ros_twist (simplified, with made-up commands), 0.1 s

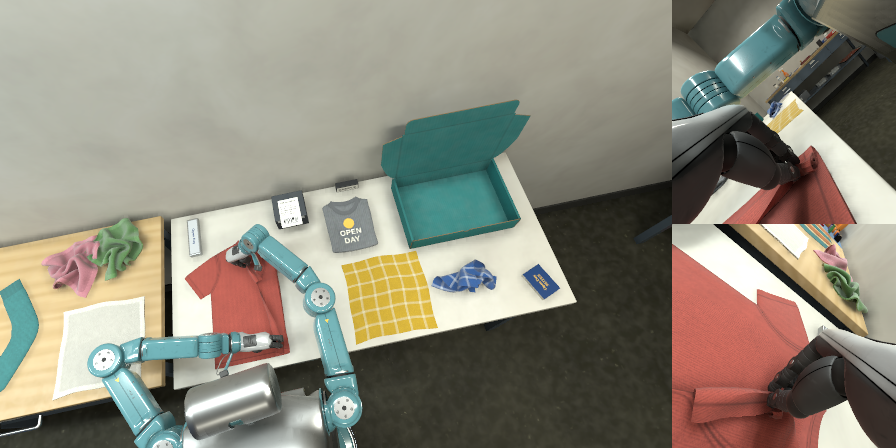R 690 18 31, -2 -8 -100, 22 97 -8, 0, tips 14 36 125, 21 48 125, 3 47 125. L 386 -61 28, -1 -46 -89, 2 89 -46, 0, tips 15 -40 125, 22 -52 126, 5 -51 125. Base. Camera 153 -278 1344, 43 -4 -90, -21 -98 -5

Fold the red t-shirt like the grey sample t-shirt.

right_twist: {linear: {x: -0.002, y: 0.015, z: -0.021}, angular: {x: 0.00, y: 0.00, z: -0.09}}
right_gripper: {position: 0.000}
right_thumb: {thumb_x: 0.000, thumb_y: 0.000, thumb_z: 0.000}
right_index: {index_x: 0.000, index_y: 0.000, index_z: 0.000}
right_middle: {middle_x: 0.000, middle_y: 0.000, middle_z: 0.000}
left_twist: {linear: {x: 0.000, y: 0.037, z: -0.010}, angular: {x: 0.00, y: 0.00, z: 0.00}}
left_gripper: {position: 0.000}
left_thumb: {thumb_x: 0.000, thumb_y: 0.000, thumb_z: 0.000}
left_index: {index_x: 0.000, index_y: 0.000, index_z: 0.000}
left_middle: {middle_x: 0.000, middle_y: 0.000, middle_z: 0.000}
cmd_vel: {linear: {x: 0.000, y: 0.000}, angular: {z: 0.00}}
